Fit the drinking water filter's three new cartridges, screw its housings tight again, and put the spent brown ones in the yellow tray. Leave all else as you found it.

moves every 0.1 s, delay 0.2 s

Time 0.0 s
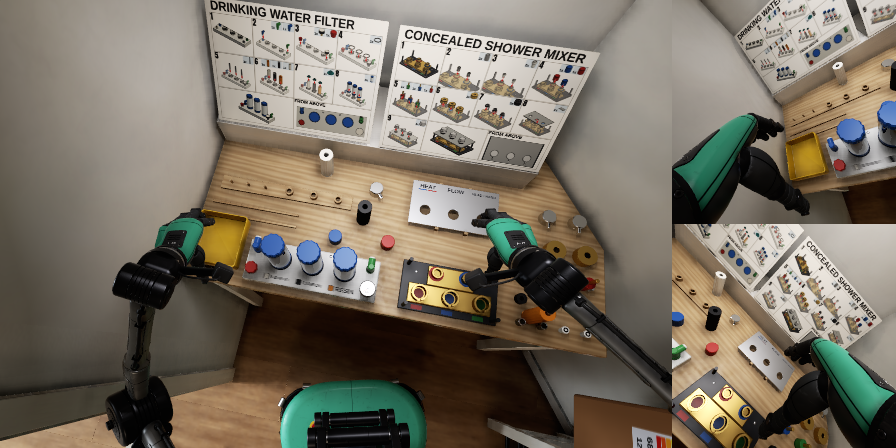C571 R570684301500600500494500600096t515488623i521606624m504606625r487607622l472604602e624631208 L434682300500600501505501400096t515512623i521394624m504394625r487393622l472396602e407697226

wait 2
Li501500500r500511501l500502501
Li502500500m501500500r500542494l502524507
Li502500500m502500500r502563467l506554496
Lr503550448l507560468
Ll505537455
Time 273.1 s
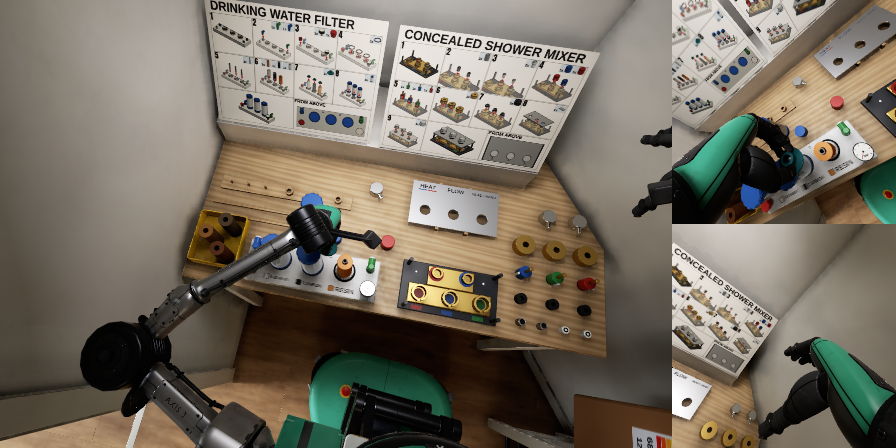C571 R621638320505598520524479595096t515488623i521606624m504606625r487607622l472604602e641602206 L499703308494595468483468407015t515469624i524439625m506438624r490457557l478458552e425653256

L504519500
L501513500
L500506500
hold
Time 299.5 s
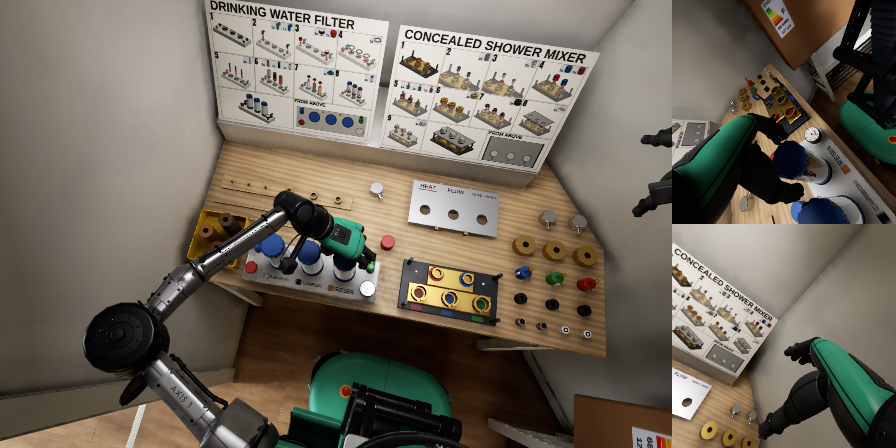C571 R621638320505598520524479595096t515488623i521606624m504606625r487607622l472604602e642602206 L503711304499600499400500506067t515494624i524413625m506412626r490461564l478460559e421644251

L501501499501458500500r500499501
L501500500501459500500
L501499500501460500500
L500499500500460500500
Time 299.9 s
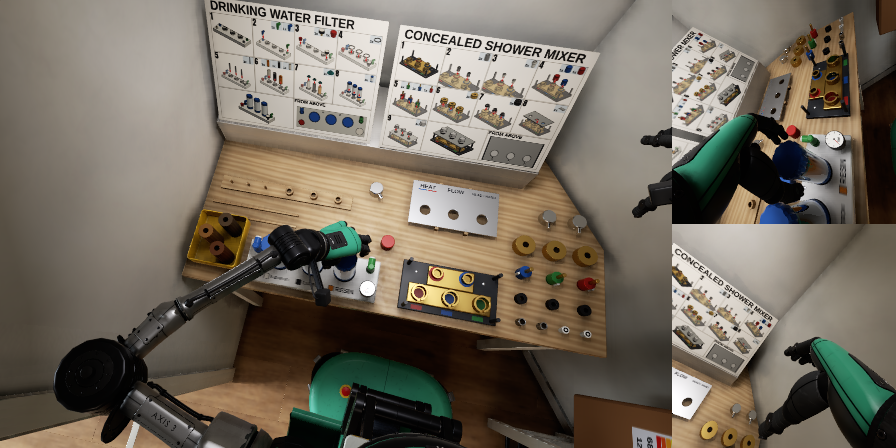C571 R621639320505598520524479595096t515488623i521606624m504606625r487607622l472604602e642601206 L502711304500600500417500444067t515494624i524413625m506412626r490460566l479461560e416646242

L500499500501458500500
L500499500501455500500
L501499500501451501500
L501499500500445501500
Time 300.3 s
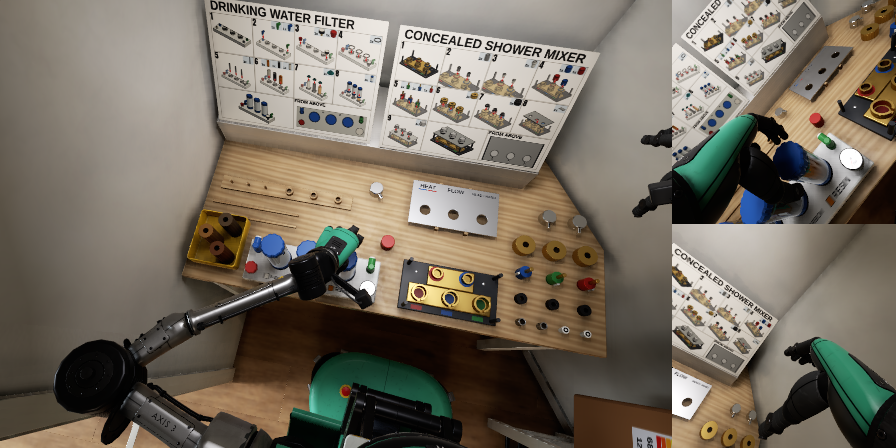C571 R621638320505598520524479595096t515488623i521606624m504606625r487607622l472604602e642601206 L502711303501600500466500406067t515494624i524413625m506412626r490460566l479461560e417646245

L501499500500441501500
L500499500500440501500
L500500500500440502500e548499543
L500500499499440502500e549500536
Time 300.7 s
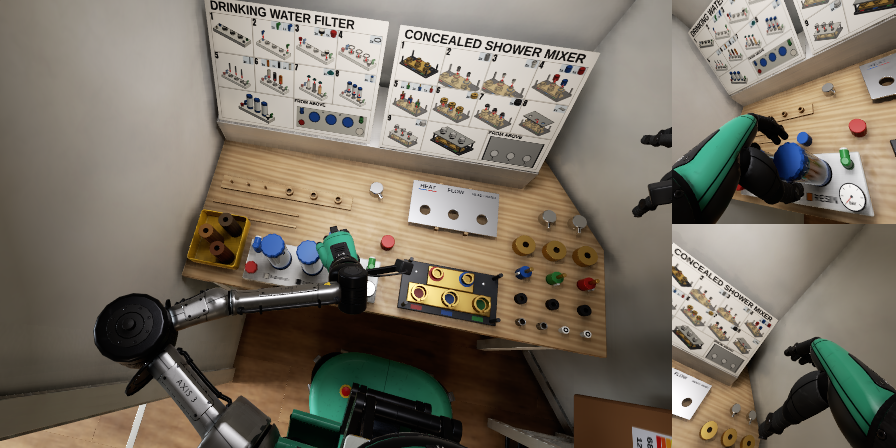C571 R621638320505598520524479595096t515488623i521606624m504606625r487607622l472604602e641601206 L502711303502600501548500412067t515494624i524413625m506412626r490460566l479461560e432644264

L501499499499447502500e541494526
L501499498499460502500e529488516
L500498499499475501500
L499499499499489501500e509496504
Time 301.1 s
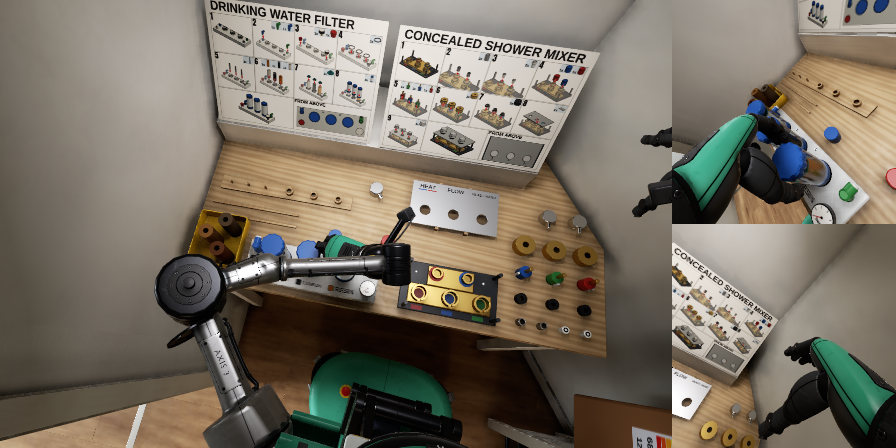C571 R621638320505598520524479595096t515488623i521606624m504606625r487607622l472604602e641601206 L503711303500600501595500469067t515494624i524413625m506412626r490460566l479461560e448641275

hold
L500500500500500500500
hold
hold
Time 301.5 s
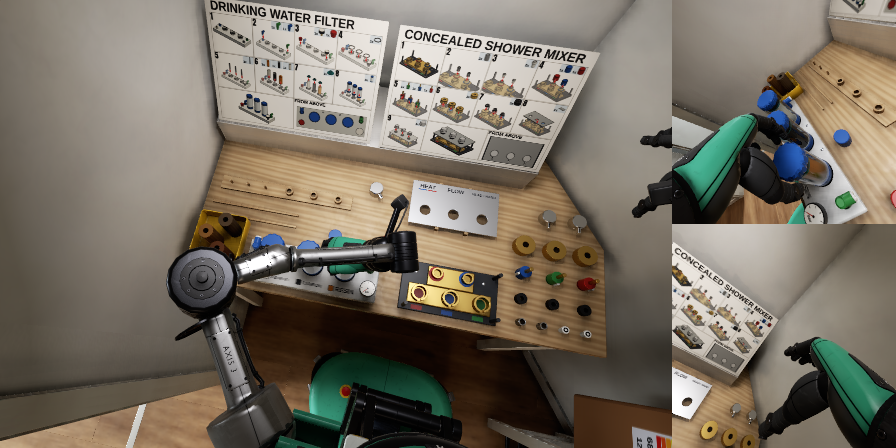C571 R621638320505598520524479595096t515488623i521606624m504606625r487607622l472604602e641602206 L502710303499600501598501479067t515494624i524413625m506412626r490460566l479461560e450640276

L500500499500501500500t500495500i500505500m500506500
L500500500500502500500t500489500i500511500m500511500e502494500
L500500500500505500500t500488500i500512500m500512500e500491499
L500499500500509500500t500489500i500511500m500511500e498489498
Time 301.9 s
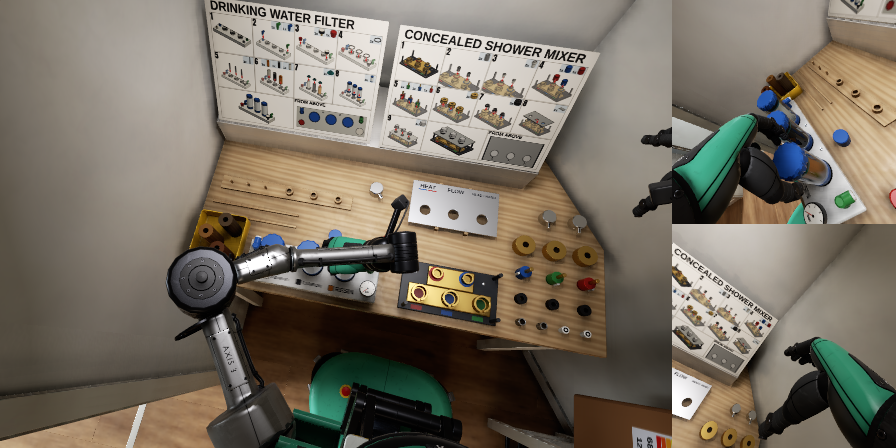C571 R621638320505598520524479595096t515488623i521606624m504606625r487607622l472604602e642602206 L503711303499600501597501477056t515489624i524418626m506418626r490460566l479461560e450639276

L500500499500518500500t500501500i500501500m500502499
L501500500500530500500t500484498i499507499m500508497r500500499l500500499
L500500500500543500500t502467492i498515497m500516495r500500497l500500497
L500500500500554500500t503456486i498522495m499521493
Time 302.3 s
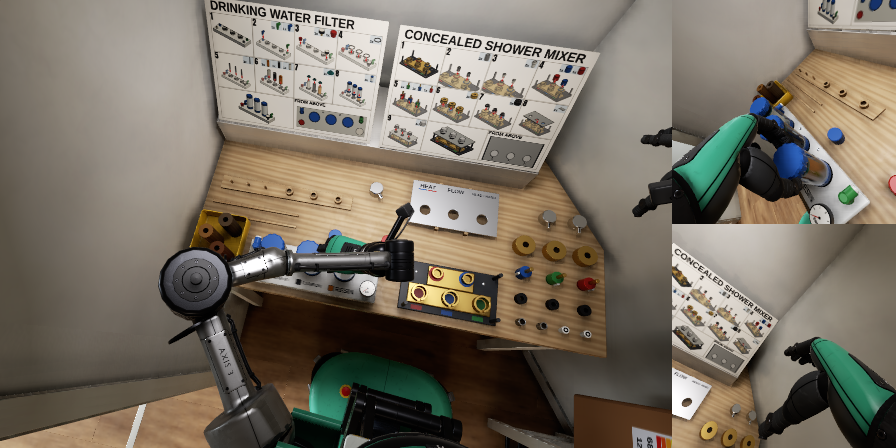C571 R621639320505598520524479595096t515488623i521606624m504606625r487607622l472604602e642602206 L502711303500600500583501445049t515487625i523423626m506422625r490460565l479461559e447636274

L500500500500559500500r500500497l501500497
L500500500500560499500t503455485i498523494m499524492r500500497
L499500500500558499500t503456485l501499498
L499500500501555499500m500523492r500500497l500499498
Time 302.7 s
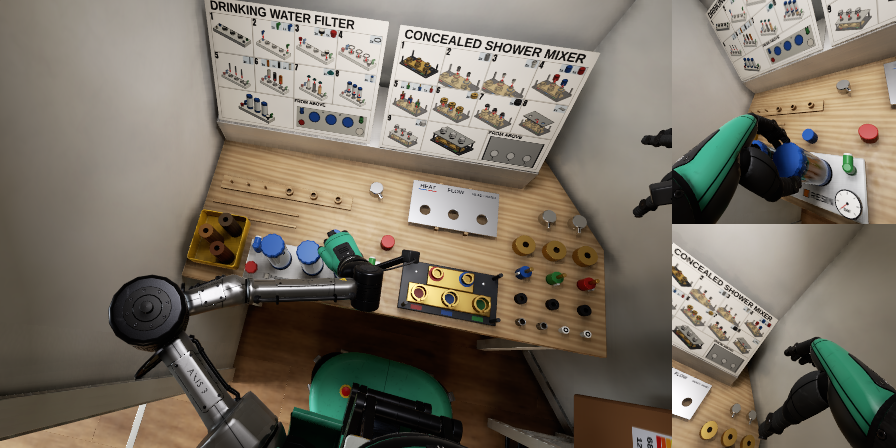C571 R621638320505598520524479595096t515488623i521606624m504606625r487607622l472604602e642602206 L503711303500600500523500403047t516485625i523423625m505423625r490460562l479461556e429639260

L499500501501550499500t502457486m500522493l500500498
L498500501500545499500t502459487i498521495r500499497l500500498
L498500501500542500500t501460487m500521493l500499498
L498500501500540499500t501462489i499520496m500520494l500499498
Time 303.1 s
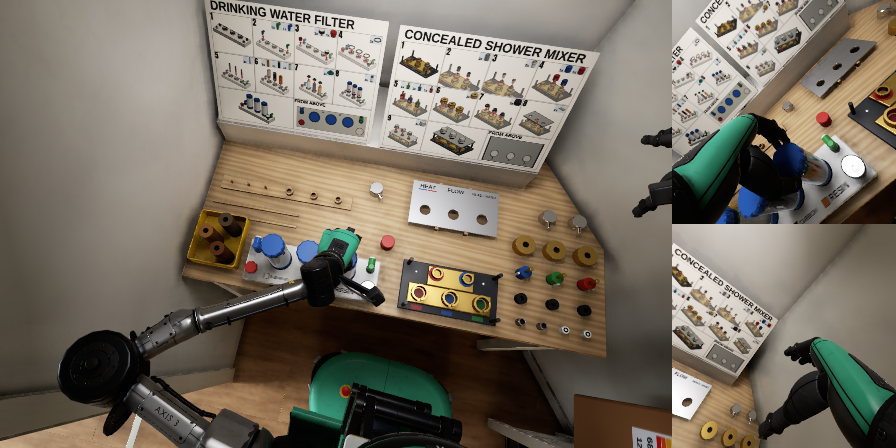C571 R621638320505598520524479595096t515488623i521606624m504606625r487607622l472604602e642602206 L503711303500600500443500418047t516485625i523424625m505423625r490459558l479460553e417645243

L498500502500539499500t500463489i499519496m501519494r499499498
L498500502500540499500l500499499
L499500502499542499500t500464490i498518496r500499499
L499500502499544500500t500465490m499519495r500498499
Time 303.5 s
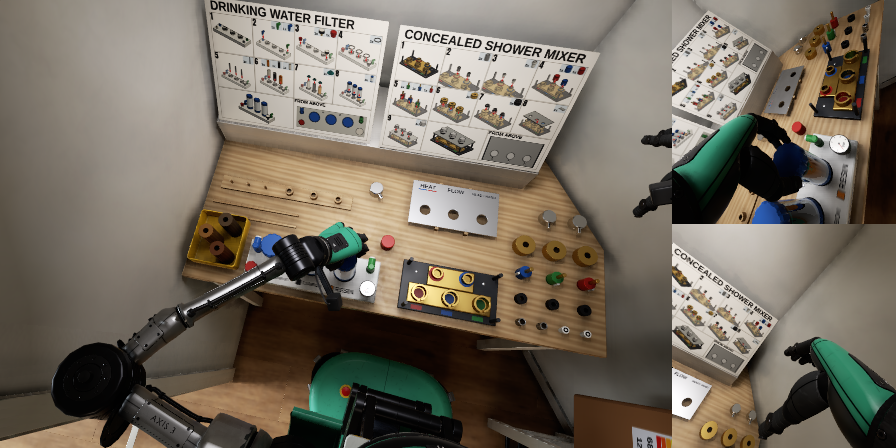C571 R621638320505598520524479595096t515488623i521606624m504606625r487607622l472604602e642602206 L503711303500600501410500457047t516485625i525424625m507423625r490458556l478459551e416646243

L500500502499548500500m499518495
L500500502499554500500
L500500502499558499500
L500500502499560500500t500464490i497519496m499519494
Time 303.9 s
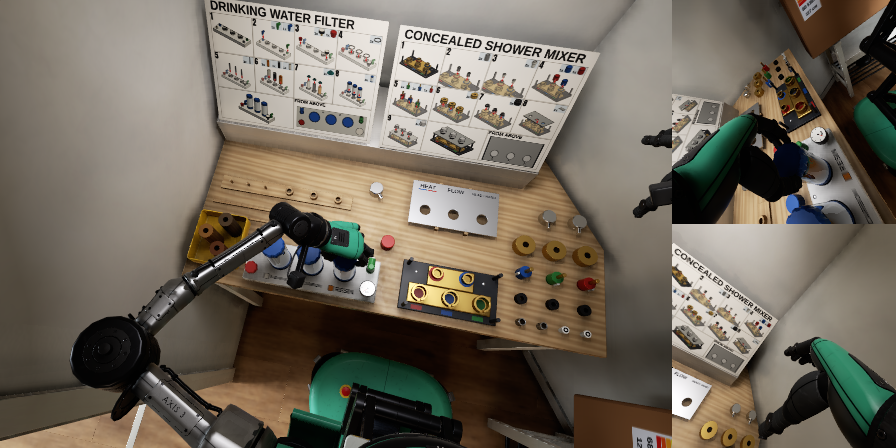C571 R621638320505598520524479595096t515488623i521606624m504606625r487607622l472604602e641602206 L503711303500600500404500527047t516485625i525423625m507422626r490457556l478458551e424644255

L501500502499560500500e543497538
L501500502499560501500t500463489m499520494
L501500501500560501500e543494528
L501500501500560501500e538492521
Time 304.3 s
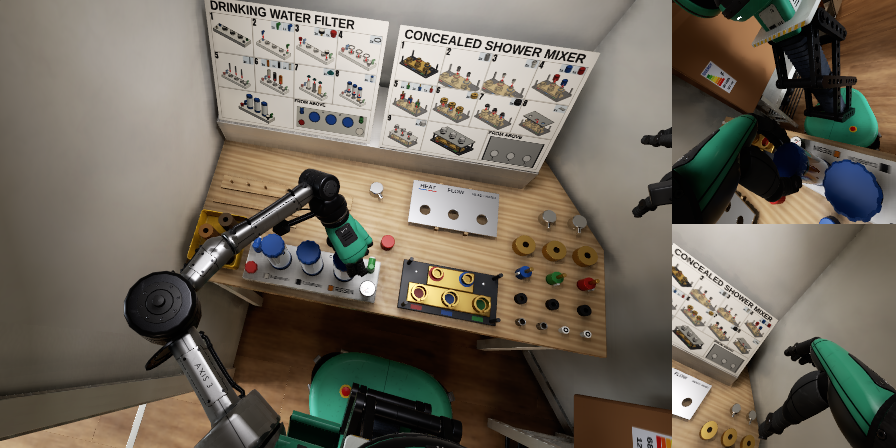C571 R620638320505598520524479595096t515488623i521606624m504606625r487607622l472604602e641601206 L503711303500600500460501592047t516485625i524423626m506422626r490457556l478458551e440643270

L501500501500555501500t500462488i498520495
L502500501499543501500e523496510
L502500500500529501500
L502500500500514501500
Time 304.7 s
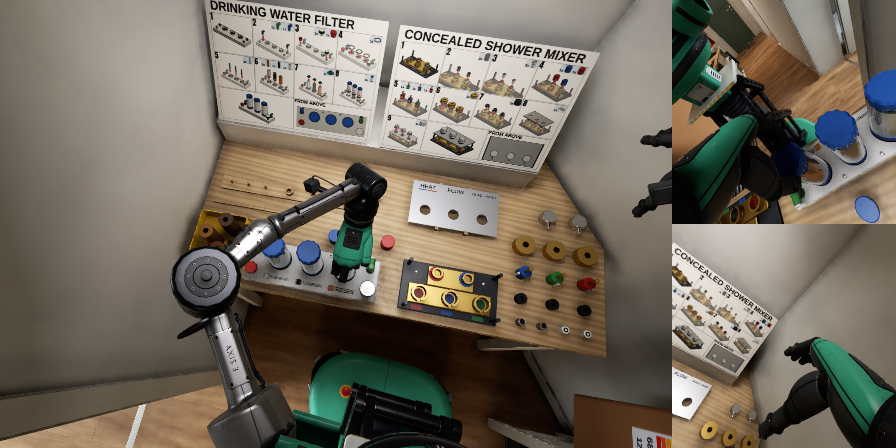C571 R621638320505598520524479595096t515488623i521606624m504606625r487607622l472604602e641602206 L503711303500600499541501591047t516485624i524423625m506422626r490457556l478458551e453641277

hold
hold
L501500500500500500500
hold
hold
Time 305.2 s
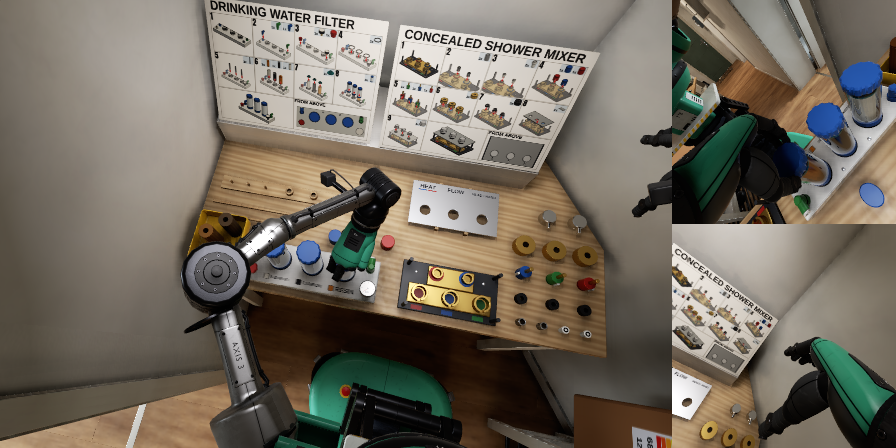C571 R621638320505598520524479595096t515488623i521606624m504606625r487607622l472604602e642601206 L503711303500600499548501588047t515485624i524423625m506422626r490457556l478458551e454640278

L501500500
Lt500472493i498515497m500515496
L501500500500499500500t500492499i500504499m500505499
L502500500500498500500t500501500i500499500m500499500
L502500500500495500500t500501500i500499500m500499500
L502500500500489500500t500501500i500498500m500499500
L501500500500479500500t500502500i500498500m500498500
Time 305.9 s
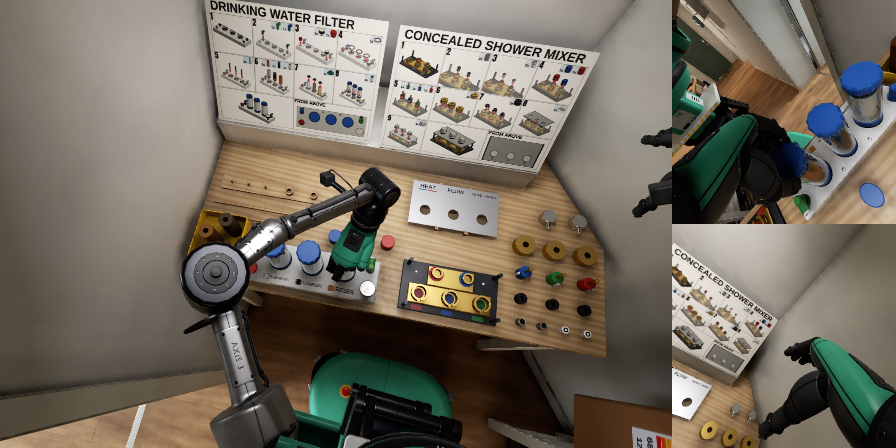C571 R621638320505598520524479595096t515488623i521606624m504606625r487607622l472604602e642601206 L503711303500600499546501589051t515487624i525422625m507420626r490457556l478458551e454641277

L501500500500469500500t500506500i499494500m500495500r500501502l500501501
L500500500500456500500t500508500i499489500m500490500r500502504l501502503e480502491
L499499500500445500500t500505500i499492500m500494500r500503505l501503504
L499498500500441500500i500498500m500498500r500501506l501501505e463501478
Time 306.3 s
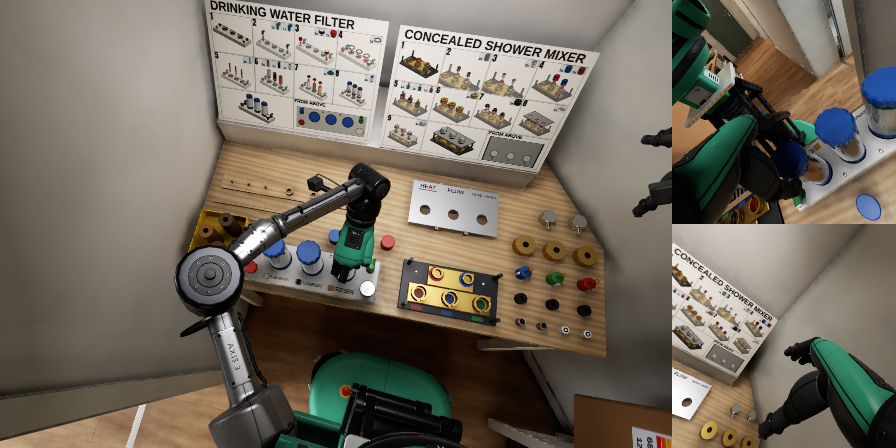C571 R621638320505598520524479595096t515488623i521606624m504606625r487607622l472604602e642601206 L504711303500600499511501599060t515491624i524417625m507416626r490458557l478459552e449642275

L499499500500440500500i500502500
L500499500501440499500t500499500r500499503l500501502
L500501499501440499500r500500502l500500502e458502462
L500500500500440499500r500500502l500500502
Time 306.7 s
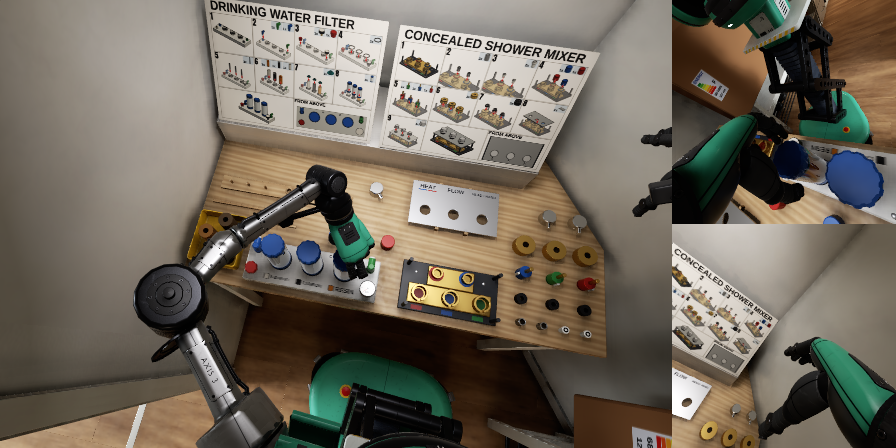C571 R621638320505598520524479595096t515488623i521606624m504606625r487607622l472604602e642601206 L503711304499600499431500573068t515495624i524412625m507412626r490459563l479461557e432643264

L500499499500441499500
L500497499501448499500r500501501
L500498499501455499500
L501500499501459499500
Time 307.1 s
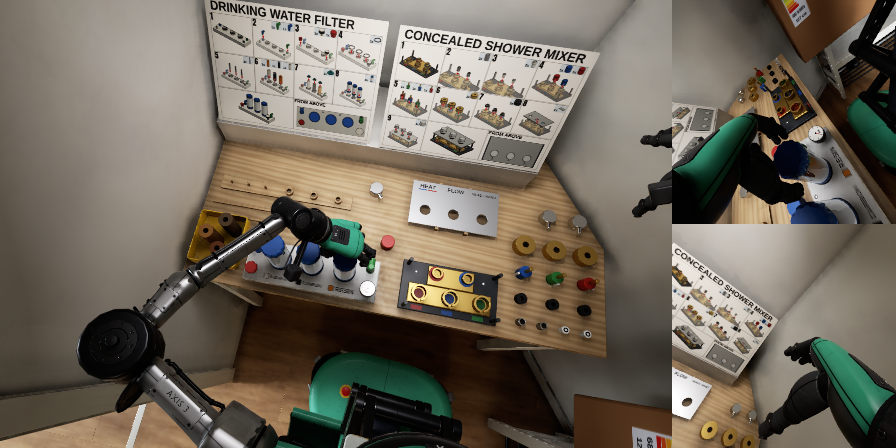C571 R621638320505598520524479595096t515488623i521606624m504606625r487607622l472604602e642602206 L503711304500600499400500494067t515494624i524412625m507412626r490459565l479461559e419645248

L501500499501460500500
L501500499500460500500
L500500500500459500500
L500499500501457500500
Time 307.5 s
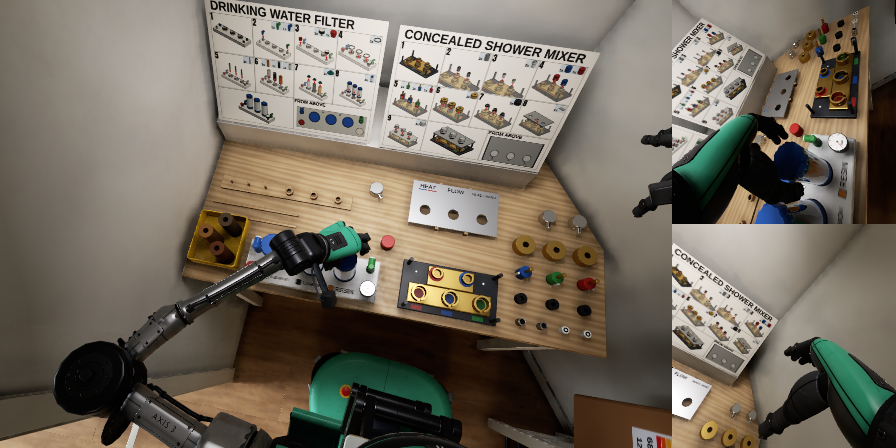C571 R621638320505598520524479595096t515488623i521606624m504606625r487607622l472604602e642602206 L503711304500600500422500438067t515494624i524412625m507412626r490460566l479461559e416647241

L500499500501455501500
L500499501500450501500
L501500501500445501500
L501500501500441501500
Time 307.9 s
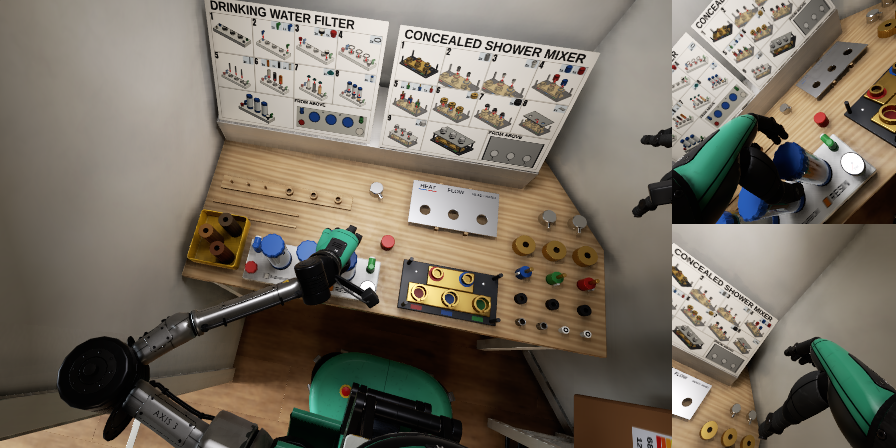C571 R621638320505598520524479595096t515488623i521606624m504606625r487607622l472604602e641602206 L502711303501600500476500403067t515494624i524412625m507412626r490460566l479461559e420646249

L500500500500440501500e547495548
L500499500500440502500
L500499499500440502500e548500535
L500501498499448502500e539496525
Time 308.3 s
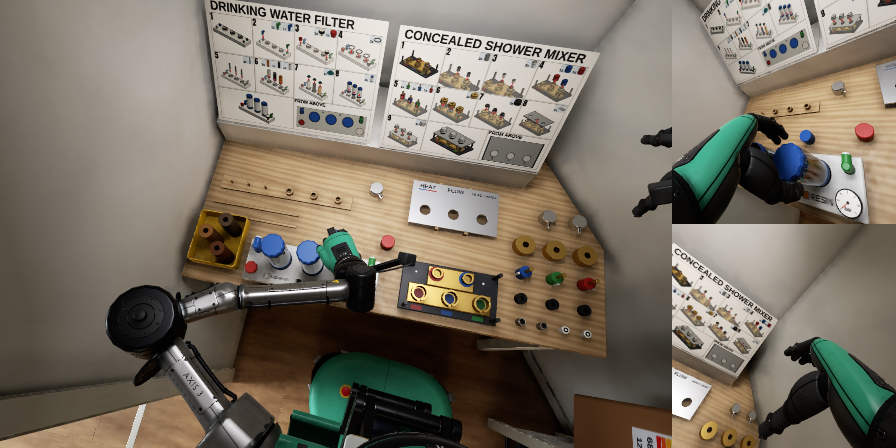C571 R621638320505598520524479595096t515488623i521606624m504606625r487607622l472604602e641601206 L502711304501600501567500426067t515494624i524412625m507412626r490460566l479461559e437644268

L500499499499461502500e530490516
L500498499499476501500e517489508
hold
L500499499499498500500
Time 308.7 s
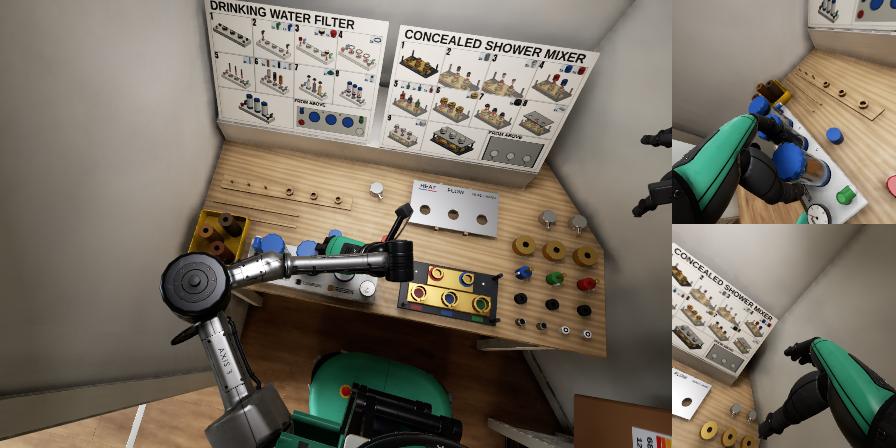C571 R621638320505598520524479595096t515488623i521606624m504606625r487607622l472604602e641602206 L503711303499600501597501474067t515494624i524412625m507412626r490460566l479461559e450642276

hold
Lt500499500
L500500500t500493500i500506500m500506499
L500500500500501500500t500488500i500512500m500512499e501495500
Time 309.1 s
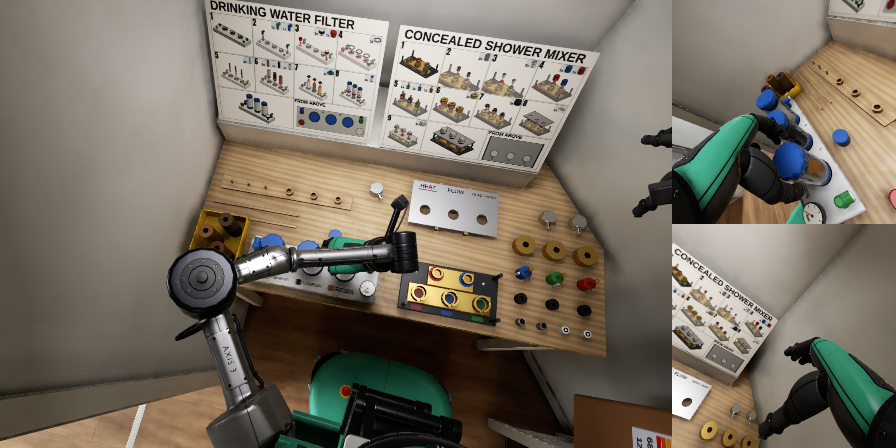C571 R621638320505598520524479595096t515488623i521606624m504606625r487607622l472604602e641602206 L503711303500600501598501479066t515494624i524412625m507412626r490460566l479461559e450641276

L500500500500504500500t500488500i500512500m500512500e500490499
L500499499500507500500t500498500i500507500e500492499
L500499499500515500500t500488499m500504499r500500499
L500499500500525500500t501471494i498512498m499511496r500500497l500500498e488495493
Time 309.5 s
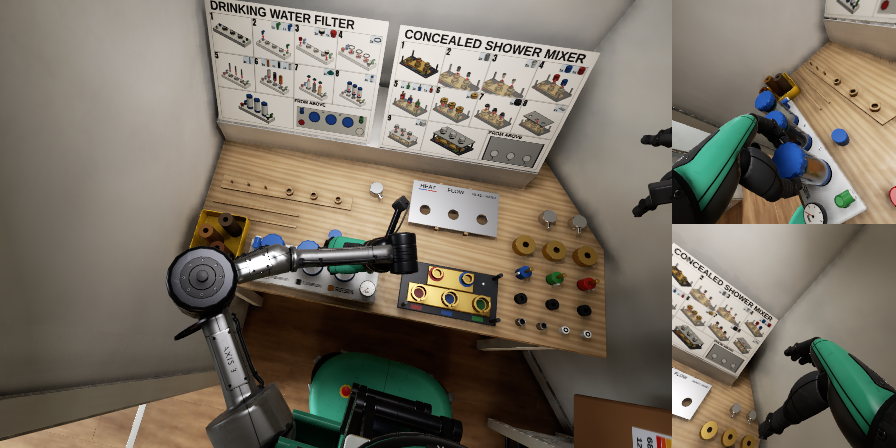C571 R621638320505598520524479595096t515488623i521606624m504606625r487607622l472604602e641601206 L503711303500600501596501473051t516487625i524422626m507421626r490460566l479461559e450638275

L500499501500538500500t503456486i498519496m499518494l501500497
L499500500500550500500t503457486r500500497
L499499500500557500500t504455484i498523494m500522493r500500497l501499498
L499499501500559499500r500500497l501499498
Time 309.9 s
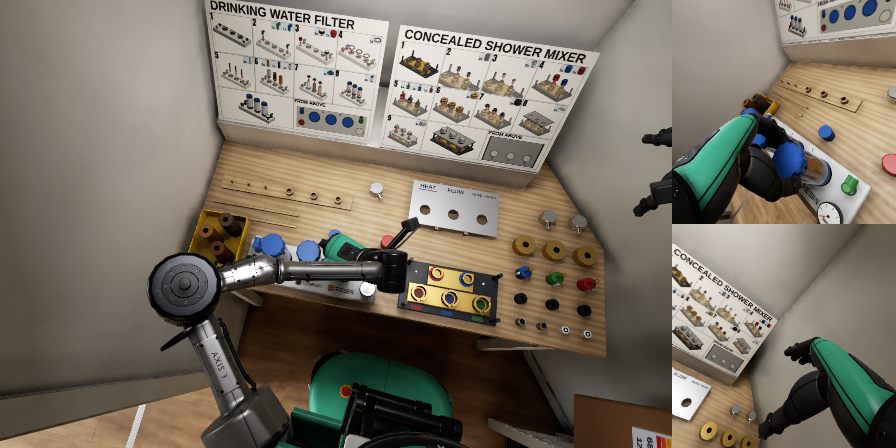C571 R621638320505598520524479595096t515488623i521606624m504606625r487607622l472604602e642601206 L503711303500600500569500428048t516485624i524422625m506422625r490460563l479461557e441637270

L499499501501559499500t503456484r500500497l500500498
L499500501501557499500i498522495r500500497l500500498
L499500501501553500500t502456485i498521495m500520494l500500498
L499500501501547499500t502458486r500499498l500499498
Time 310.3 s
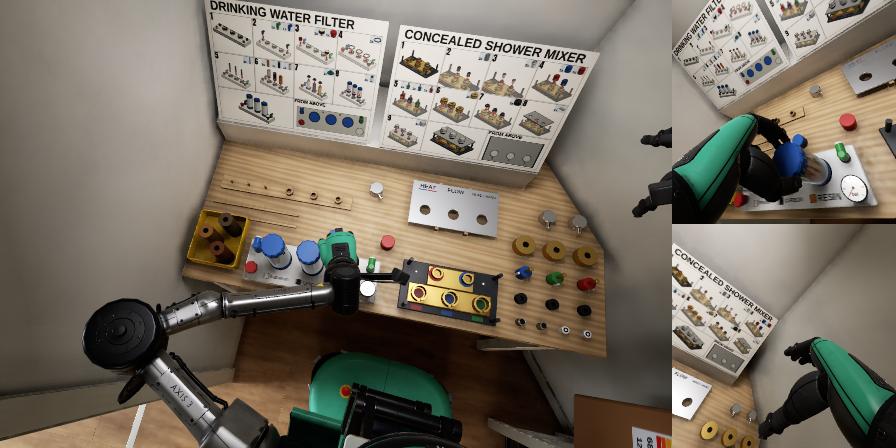C571 R621638320505598520524479595096t515488623i521606624m504606625r487607622l472604602e642601206 L503711303500600500490500401047t516485625i524423625m505423625r490460559l479460554e422642252

L499500501500544499500
L499500502500542499500t501460487i498519496m500519494l500499499
L499500502500541499500t501461488m501518495r499499499l500499499
L499500502500540499500
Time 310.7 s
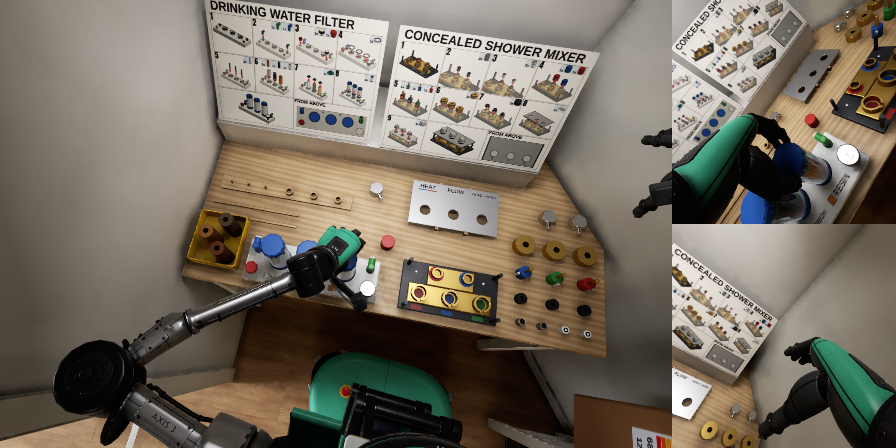C571 R621638320505598520524479595096t515488623i521606624m504606625r487607622l472604602e642601206 L503711303500600500430500429047t516485625i524423625m505423625r490459557l478459552e416646242

L499500502500540499500t500461488r500499499
L500500502500541499500
L500500502499543499500
L500500502499549500500t500462489i497518496m499517495r499498499
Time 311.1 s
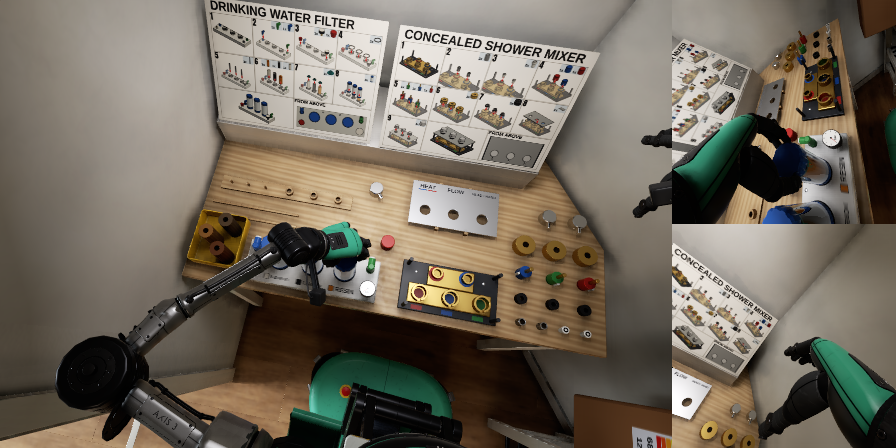C571 R621638320505598520524479595096t515488623i521606624m504606625r487607622l472604602e642601206 L503712303500600500401500488047t516485624i525423625m507422625r490458556l478458551e418645246

L500500502500555500500
L501500502500559500500
L501500501499559500500
L501500501499552500500t500460487i497520495m500519494e537498532
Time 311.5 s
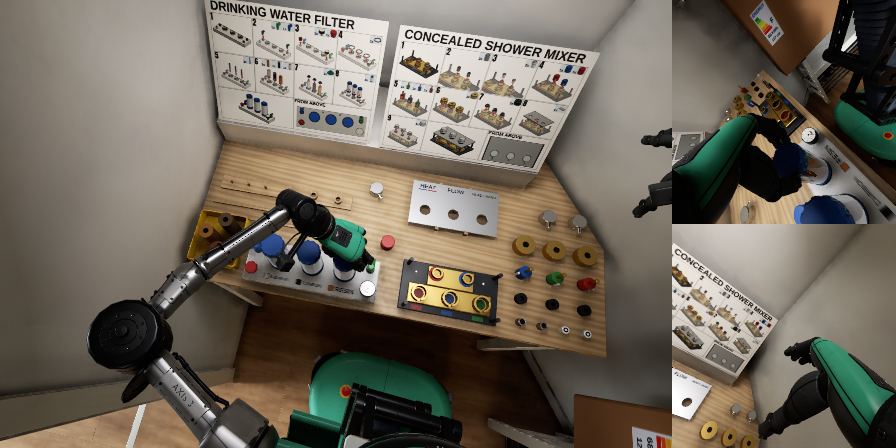C571 R621638320505598520524479595096t515488623i521606624m504606625r487607622l472604602e641601206 L503712303500600500424500565047t516485624i524422625m506422625r489457556l478458551e429644261

L501500501499542500500
L502499500499531501500
L502499500500522501500t501458486i498522495m500521493
L502500500500517500500
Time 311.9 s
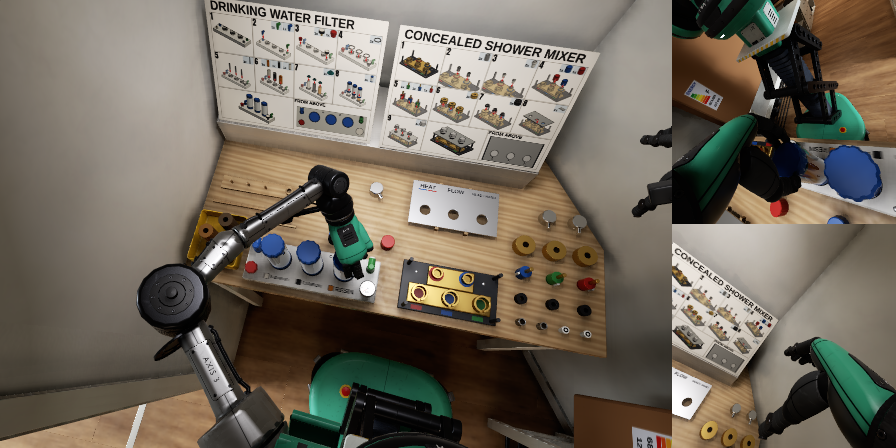C571 R621638320505598520524479595096t515488623i521606624m504606625r487607622l472604602e641602206 L503712303500600499470501595047t516485624i524423625m506422625r489457556l478458551e442644271

L502499500500516500500e513493507
L501500501500517500500
L501500501500517500500
L501500500500517501500
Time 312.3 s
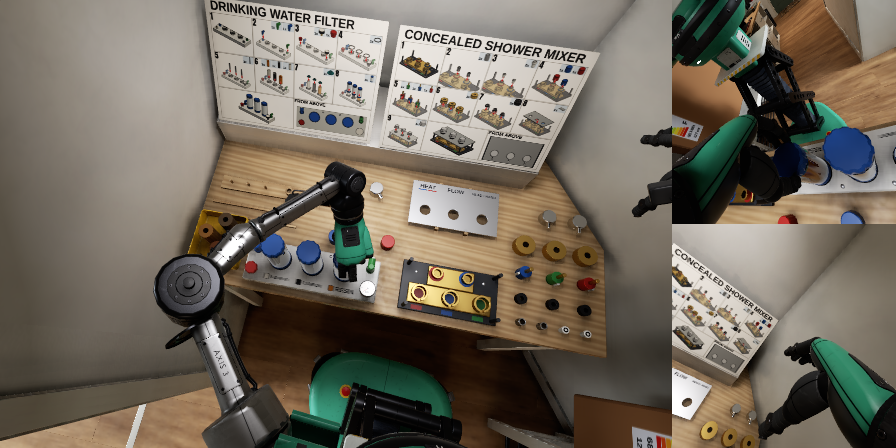C571 R620638320505598520524479595096t515488623i521606624m504606625r487607622l472604602e641601206 L503712303500600500491500600047t516485624i525423625m506422625r489457556l478458551e446642274

L501500500499517501500
L501500500499517500500
L501500500500516500500e509497504
L500500500500513500500t496458486i497522495m501520494
